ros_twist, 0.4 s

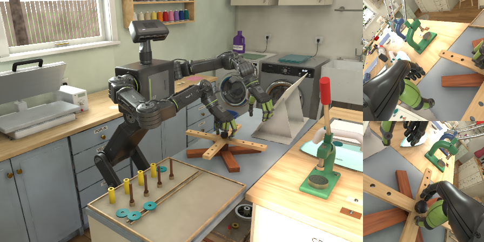R 506 -52 99, -1 0 -100, 100 1 -1, 48, tips 15 15 125, 24 78 125, 6 78 126, -10 40 66, -21 39 59. L 601 93 154, 0 0 -100, -94 35 0, 65, tips 15 -7 125, 21 -86 125, 4 -86 126, -12 -87 122, -27 -89 109. Base. Camera 1088 -1209 663, -54 76 -36, 82 57 -2

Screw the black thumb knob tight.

right_twist: {linear: {x: -0.001, y: -0.001, z: 0.022}, angular: {x: 0.00, y: 0.00, z: 0.00}}
right_gripper: {position: 0.048}
right_thumb: {thumb_x: 0.000, thumb_y: 0.000, thumb_z: 0.000}
right_index: {index_x: 0.000, index_y: 0.000, index_z: 0.000}
right_middle: {middle_x: 0.000, middle_y: 0.000, middle_z: 0.000}
right_ring: {ring_x: 0.000, ring_y: 0.000, ring_z: 0.000}
right_little: {little_x: 0.000, little_y: 0.000, little_z: 0.000}
left_twist: {linear: {x: 0.000, y: 0.000, z: 0.000}, angular: {x: 0.00, y: 0.00, z: 0.00}}
left_gripper: {position: 0.065}
left_thumb: {thumb_x: 0.000, thumb_y: 0.000, thumb_z: 0.000}
left_index: {index_x: 0.000, index_y: 0.000, index_z: 0.000}
left_middle: {middle_x: 0.000, middle_y: 0.000, middle_z: 0.000}
left_ring: {ring_x: 0.000, ring_y: 0.000, ring_z: 0.000}
left_little: {little_x: 0.000, little_y: 0.000, little_z: 0.000}
cmd_vel: {linear: {x: 0.000, y: 0.000}, angular: {z: 0.000}}
